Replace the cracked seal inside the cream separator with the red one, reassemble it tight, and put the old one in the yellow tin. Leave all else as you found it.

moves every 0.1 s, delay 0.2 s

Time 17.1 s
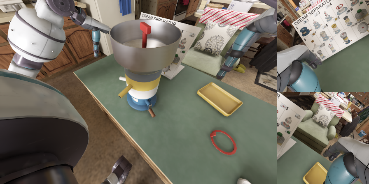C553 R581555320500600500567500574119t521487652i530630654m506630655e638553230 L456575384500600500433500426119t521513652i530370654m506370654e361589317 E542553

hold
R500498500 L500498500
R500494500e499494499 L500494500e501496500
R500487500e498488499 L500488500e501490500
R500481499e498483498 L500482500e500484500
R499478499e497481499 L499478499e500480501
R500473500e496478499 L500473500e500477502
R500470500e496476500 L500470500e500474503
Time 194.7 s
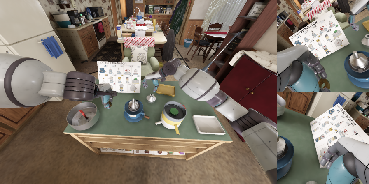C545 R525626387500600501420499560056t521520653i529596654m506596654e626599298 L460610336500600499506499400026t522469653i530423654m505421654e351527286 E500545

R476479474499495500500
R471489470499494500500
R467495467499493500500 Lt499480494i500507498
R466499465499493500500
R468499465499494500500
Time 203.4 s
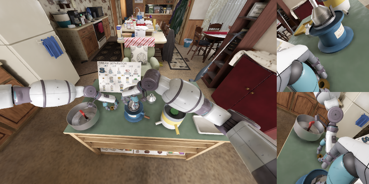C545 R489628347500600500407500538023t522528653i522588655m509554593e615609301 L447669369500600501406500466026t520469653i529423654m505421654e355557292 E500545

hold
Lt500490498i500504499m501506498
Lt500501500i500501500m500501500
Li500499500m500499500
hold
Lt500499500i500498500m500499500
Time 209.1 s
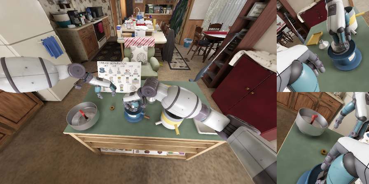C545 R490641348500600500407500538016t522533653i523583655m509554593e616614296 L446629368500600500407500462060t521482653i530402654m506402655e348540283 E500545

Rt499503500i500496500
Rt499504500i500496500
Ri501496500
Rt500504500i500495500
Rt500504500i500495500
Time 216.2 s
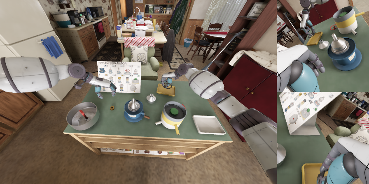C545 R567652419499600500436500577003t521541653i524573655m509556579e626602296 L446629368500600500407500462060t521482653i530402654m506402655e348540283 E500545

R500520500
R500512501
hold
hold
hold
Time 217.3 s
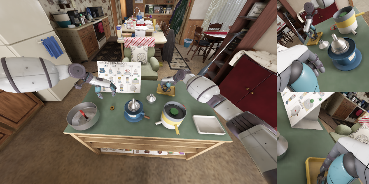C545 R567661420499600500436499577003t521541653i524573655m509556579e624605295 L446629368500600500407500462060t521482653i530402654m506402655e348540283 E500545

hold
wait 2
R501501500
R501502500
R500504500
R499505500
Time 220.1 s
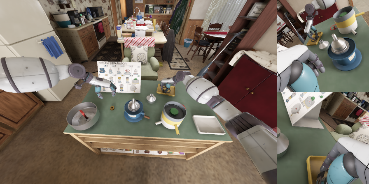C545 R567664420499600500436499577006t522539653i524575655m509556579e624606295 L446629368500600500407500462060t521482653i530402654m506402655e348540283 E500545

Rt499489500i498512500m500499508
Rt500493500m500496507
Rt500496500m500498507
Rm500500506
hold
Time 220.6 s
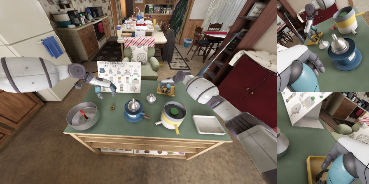C545 R567664420499600500436499577021t521529653i522587655m509554587e624606295 L446629368500600500407500462060t521482653i530402654m506402655e348540283 E500545

Rm500500503
Rm500500502
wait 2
R500497500
R500492500
R501484500
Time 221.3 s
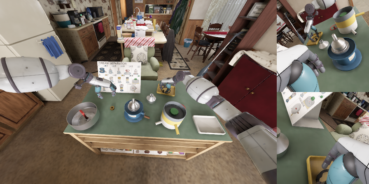C545 R567664420499600500436499577023t521528653i522588655m509554593e624606295 L446629368500600500407500462060t521482653i530402654m506402655e348540283 E500545

R501478499
R502475496500501500500
R503476491500503500500
R508480483500505500500
R512485474499508500500e527493478
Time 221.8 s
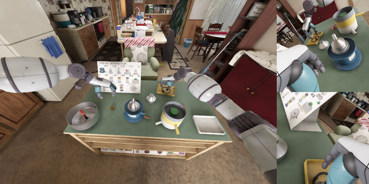C545 R567655419500600501437499578023t521528653i522588655m509554593e628603294 L446629368500600500407500462060t521482653i530402654m506402655e348540283 E500545

R516489466499510500500
R517491462500512500500
R519493461500512501500
R519495460499512501500
R518499459499512500500
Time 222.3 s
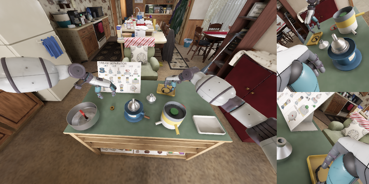C545 R574648404500600501450499587023t522528653i522588655m509554593e642600279 L446629368500600500407500462060t521482653i530402654m506402655e348540283 E500545

R515503458499512500500
R511510458499512500500
R508514459499511500500
R506517461499510500500
R506514467500509500500e514492474
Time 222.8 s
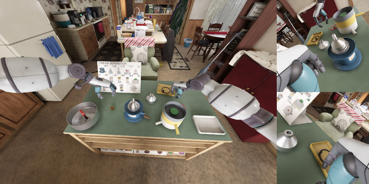C545 R581648385500600501468499595023t522528653i522588655m509554593e653598264 L446629368500600500407500462060t521482653i530402654m506402655e348540283 E500545

R505510477500506500500
R503506486500504500500
R501503494499502500500
hold
hold
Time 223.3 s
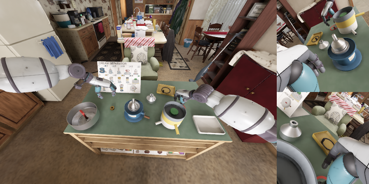C545 R584655370500600501481499598023t522528653i522588655m509554593e659596252 L446629368500600500407500462060t521482653i530402654m506402655e348540283 E500545

hold
R500502500
R501504501
R501507501
R501509501
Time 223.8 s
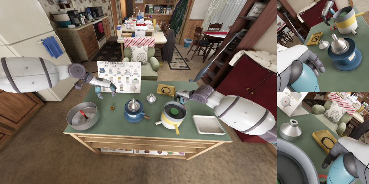C545 R584655370500600500482500598023t522528653i522588655m509554593e658596252 L446629368500600500407500462060t521482653i530402654m506402655e348540283 E500545

R500512500
R500513499
R500513498
R500513498
R500512499
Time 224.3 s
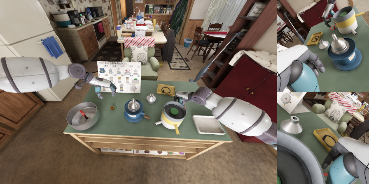C545 R584660370500600500482500598023t522528653i522588655m509554593e657598252 L446629368500600500407500462060t521482653i530402654m506402655e348540283 E500545

R500511499500499500500
R500508500
R500506500
hold
hold
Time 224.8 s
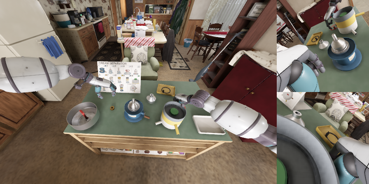C545 R584666370500600500481500598023t522528653i522588655m509554593e657600251 L446629368500600500407500462060t521482653i530402654m506402655e348540283 E500545

hold
Rt500502500i500497500
Rt500505500i501494500
hold
Rt500504500i501494500
Rt500504500i501494500
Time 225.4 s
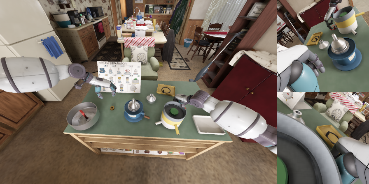C545 R584666370500600500481500598017t522532653i523583655m509554593e657600251 L446629368500600500407500462060t521482653i530402654m506402655e348540283 E500545

Rt500504500
Rt499504500i500494500
Rt499504500i500495500
Rt500504500i501495500
Rt500505500i501494500
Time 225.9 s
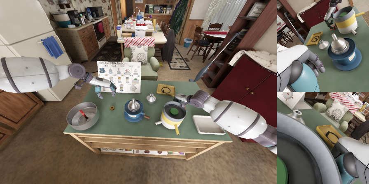C545 R584666370500600500481500598007t521537653i524575655m509554593e657600251 L446629368500600500407500462060t521482653i530402654m506402655e348540283 E500545

Rt500505500i500494500
Rt500502499i500497499
Rt501505498i501494497m500500497
Rt501508497i501492496m500499496
hold
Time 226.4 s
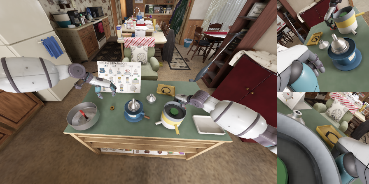C545 R584666370500600500481500598004t521539653i524572655m509554593e657600251 L446629368500600500407500462060t521482653i530402654m506402655e348540283 E500545

Rt501509498m500500496
Rm500500496
Ri501492498m500500496
Rm500500496
hold
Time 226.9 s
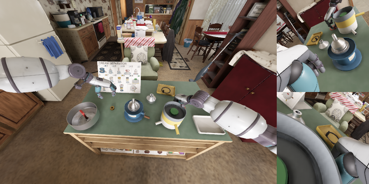C545 R584666370500600500481500598002t521540653i524572655m509554586e657600251 L446629368500600500407500462060t521482653i530402654m506402655e348540283 E500545

Rm500500496
hold
R500499501m500500497
R501496502
R501494503m500501498
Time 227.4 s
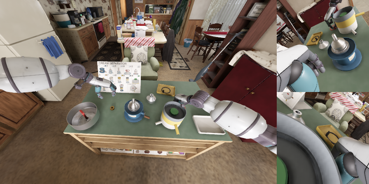C545 R584666370500600500481500598002t521540653i524572655m509554581e657600251 L446629368500600500407500462060t521482653i530402654m506402655e348540283 E500545

R501492504
R500492504
R500492504
R501494503
R501496502
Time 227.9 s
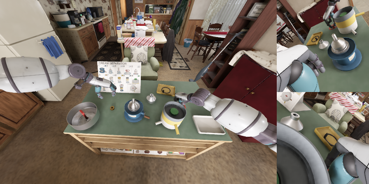C545 R584662372500600500481500598003t521540653i524572655m509555579e657599252 L446629368500600500407500462060t521482653i530402654m506402655e348540283 E500545

hold
R500499500
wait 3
R500497501
R500492502
R501484503
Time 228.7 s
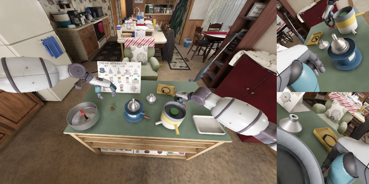C545 R585661372500600500481500598003t521540653i524572655m509555579e657599253 L446629368500600500407500462060t521482653i530402654m506402655e348540283 E500545

R501477505
R501469507
R499466508500499500500
R495464506500497500500
R491464504500495500500
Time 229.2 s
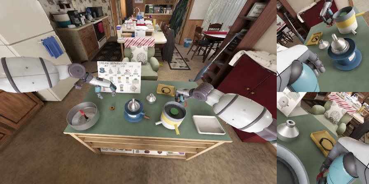C545 R585650375500600500481499598003t521540653i524572655m509555579e658595256 L446629368500600500407500462060t521482653i530402654m506402655e348540283 E500545

R485463502500493500500e500489513
R481462501500492500500
R478463498499491500500
R476465497499490500500
R474469497499489500500
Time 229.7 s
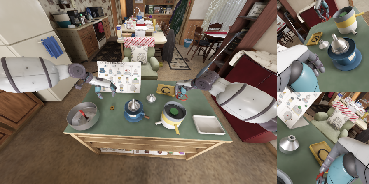C545 R578632376500600501470499596003t521540653i524572655m509555579e657591262 L446629368500600500407500462060t521482653i530402654m506402655e348540283 E500545

R472473497500489500500
R467481494500489500500
R462488490500488501500
R459492487499488501500
R458493486499488500500
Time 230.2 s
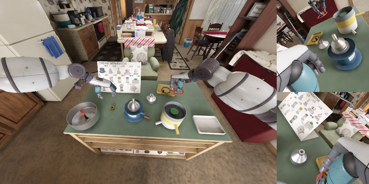C545 R564619374500600501453499588003t521540653i524572655m509555579e653591271 L446629368500600500407500462060t521482653i530402654m506402655e348540283 E500545

R458492486500487500500e486504520
R459492486500487500500
R459492487500488501500
R458493487499488501500
R459493488499488500500
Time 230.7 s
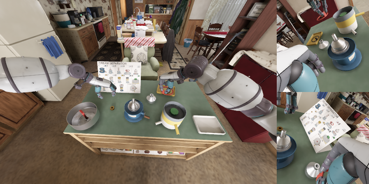C545 R543615367500600501435500576003t521540653i524572655m509555579e645594281 L446629368500600500407500462060t521482653i530402654m506402655e348540283 E500545

R460492488500488500500
R460494487500488500500
R460496485500488501500
R460498484500489501500
R461498484500490500500
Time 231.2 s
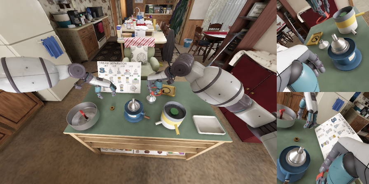C545 R523612360500600500421500561003t521540653i524572655m509555579e634597292 L446629368500600500407500462060t521482653i530402654m506402655e348540283 E500545

R460500485500491500500
R459501485499491500500
R460503486499491501500
R463504487500492501500
R469508489500494501500e480505512
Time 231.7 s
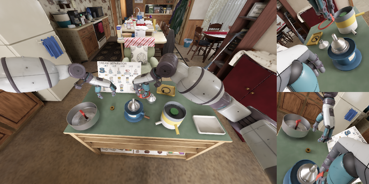C545 R502611353500600500411500547003t521540653i524572655m509555579e621601302 L446629368500600500407500462060t521482653i530402654m506402655e348540283 E500545

R475512490500495500500e484505508
R485516494500497500500
R492520496500498500500
R497524499
R498524500
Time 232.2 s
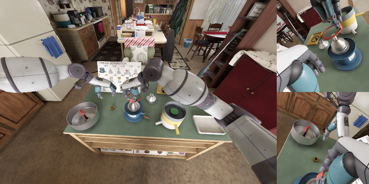C545 R490617348500600500408500538003t521540653i524572655m509555579e614605304 L446629368500600500407500462060t521482653i530402654m506402655e348540283 E500545

R500523501
R501519500
R501514500
R500508500
R500503501
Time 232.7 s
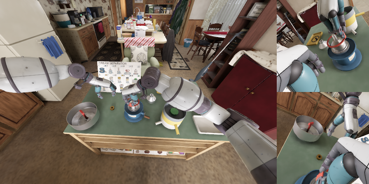C545 R489628348500600500407500538003t521540653i524572655m509555579e614609301 L446629368500600500407500462060t521482653i530402654m506402655e348540283 E500545

hold
hold
hold
R500500499501500500500
R500501499502500500500
R501503498504500501500
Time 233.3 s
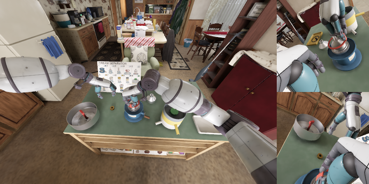C545 R489629348500600500407500538003t521540653i524572655m509555579e614610300 L446629368500600500407500462060t521482653i530402654m506402655e348540283 E500545

R503504498505500501500
R503506497505500501500
R502507498504500500500
R501509498503500500500t502508498m500501499
R501509499
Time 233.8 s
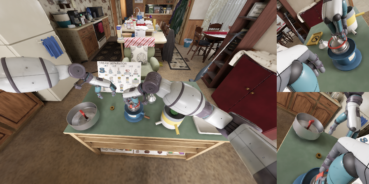C545 R490631348499600507407496538003t521540653i524572655m509555579e617612297 L446629368500600500407500462060t521482653i530402654m506402655e348540283 E500545

R500509499
R500509499
R501509500
R501508500
R500505501
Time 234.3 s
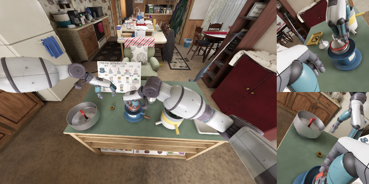C545 R490636347499600509408496538003t522540653i524572655m509556578e617613295 L446629368500600500407500462060t521482653i530402654m506402655e348540283 E500545

R500503501
hold
R500501500
hold
hold
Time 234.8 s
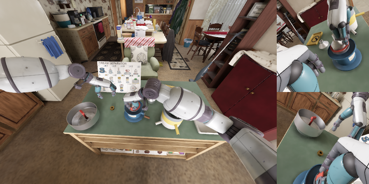C545 R490638347499600509408496538003t522540653i524572655m509556578e618614294 L446629368500600500407500462060t521482653i530402654m506402655e348540283 E500545

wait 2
R499501500
R499502499
R499503499
R500504499
R500505500
R500505500
R500504501
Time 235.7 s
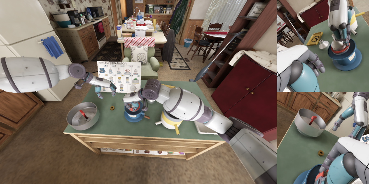C545 R490639347499600509408496538003t522540653i524572655m509556578e617615294 L446629368500600500407500462060t521482653i530402654m506402655e348540283 E500545

R500503500
hold
hold
hold
R500502501
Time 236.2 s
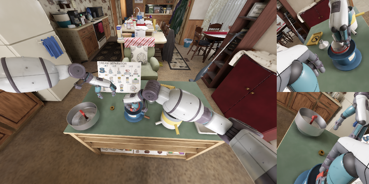C545 R490640347499600509407495538003t522540653i524572655m509556578e617615293 L446629368500600500407500462060t521482653i530402654m506402655e348540283 E500545

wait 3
Rt501504499i501496499
Rt501500500i500499500
Rt500499500i500501500
hold
Rt500499500i500501500
Rt500499500i500501500
